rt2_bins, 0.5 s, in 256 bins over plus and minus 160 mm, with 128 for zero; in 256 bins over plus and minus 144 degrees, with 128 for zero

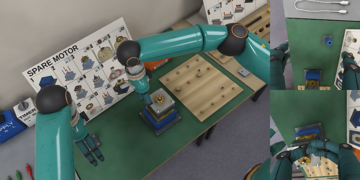R 568 -19 126, -9 -6 -99, 91 -41 -6, 0, tips 0 -2 125, 12 0 125, -12 3 127. L 597 225 171, -1 0 -100, 97 -25 -1, 126, tips 0 76 146, 12 -74 147, -12 -74 147. Base. Camera 277 262 778, 44 -36 -82, -75 -65 -11

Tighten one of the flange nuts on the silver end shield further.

0 129 127 128 127 127 112 255 128 121 135 128 134 132 128 135 133 128 128 128 128 128 128 1 128 128 128 128 128 128 128 128 128 128 128 128
